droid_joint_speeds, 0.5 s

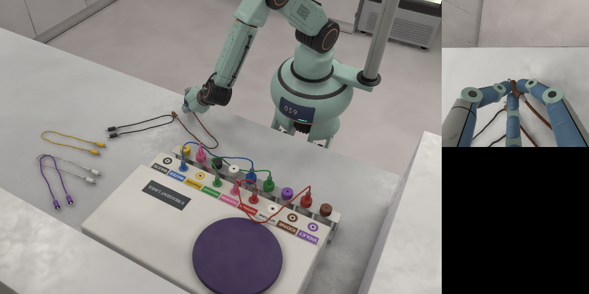R joints 19 37 110 -61 55 -32, 352 -323 39, -31 -67 -67, 32 59 -74, 10, tips 0 -14 147, 12 3 148, -12 2 148. Torso joints 298. Base. Camera 1360 392 1027, -62 -35 -70, -50 86 1

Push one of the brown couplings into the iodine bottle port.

[-0.08, -0.50, 0.18, 0.05, -0.02, 0.16, 1.00, 0.000, 0.000, 0.000, 0.000, 0.000, 0.000, 0.000, 0.000, 0.000, 0.000, 0.000, 0.000, 0.000]
